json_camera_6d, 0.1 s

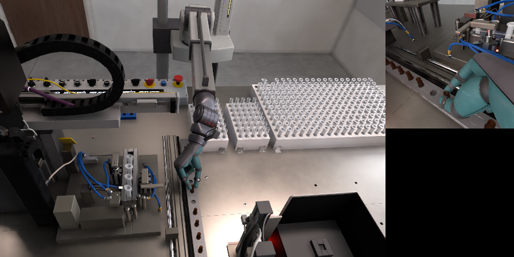R -1 185 928, 25 96 10, -91 27 -32, 0, tips 16 38 122, 16 59 122, 7 33 70, -8 28 64, -17 31 57. Camera 822, 8 -71 -70
{"arm": {"position": [-0.001, 0.185, 0.928], "rotation": [0.333, 0.007, -0.943, -0.908, 0.271, -0.319], "gripper": 0.000, "thumb": [0.016, 0.038, 0.122], "index": [0.016, 0.059, 0.122], "middle": [0.007, 0.033, 0.070], "ring": [-0.008, 0.028, 0.064], "little": [-0.017, 0.031, 0.057]}}

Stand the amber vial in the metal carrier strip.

{"arm": {"position": [-0.001, 0.189, 0.932], "rotation": [0.333, 0.007, -0.943, -0.908, 0.271, -0.319], "gripper": 0.000, "thumb": [0.018, 0.051, 0.118], "index": [0.018, 0.048, 0.119], "middle": [0.007, 0.033, 0.070], "ring": [-0.008, 0.028, 0.063], "little": [-0.016, 0.030, 0.058]}}
